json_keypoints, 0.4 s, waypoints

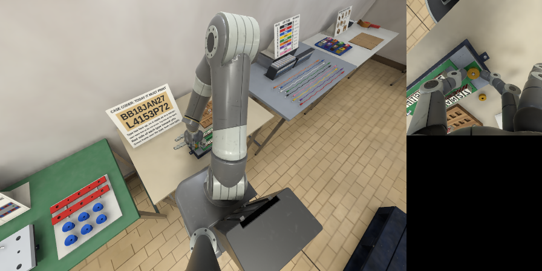R 391 -39 72, 0 0 -100, 52 85 0, 28, tips 0 -29 176, 30 123 158, 0 23 178, -30 124 157. Base. Camera 0 122 873, 46 -26 -85, -50 -87 0
{"arm": {"points": [391.5, -39.6, 192.4, 378.8, -59.8, 72.3, 404.2, -18.5, 72.5], "thumb": [0.0, -28.6, 175.7], "index": [30.3, 123.2, 158.4], "middle": [0.0, 23.1, 177.6], "ring": [-30.3, 124.2, 157.2]}, "base": [0.0, 0.0, 0.000]}

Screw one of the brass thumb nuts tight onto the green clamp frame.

{"arm": {"points": [391.5, -39.5, 192.3, 383.3, -44.8, 72.3, 399.8, -33.5, 72.4], "thumb": [0.0, -2.4, 165.2], "index": [30.3, 113.4, 166.9], "middle": [0.0, -13.0, 159.6], "ring": [-30.3, 114.2, 165.1]}}
